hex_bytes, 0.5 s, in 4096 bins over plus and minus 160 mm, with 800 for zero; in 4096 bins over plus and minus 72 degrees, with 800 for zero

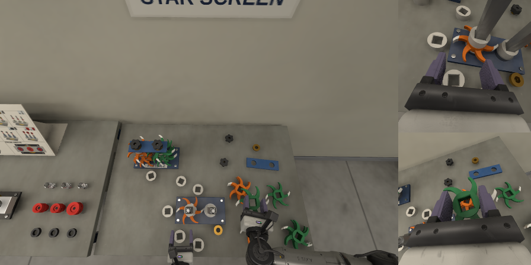R 208 691 20, 17 46 87, 98 0 -19, 51. L -73 840 -104, -2 45 89, 100 0 2, 67. Base. Head 0 66. Camera 918, 0 91 41, 100 0 0

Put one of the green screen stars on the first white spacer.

84B2D156D7DF7FE81E8AC78075C7917827FF8404A4800800800800800
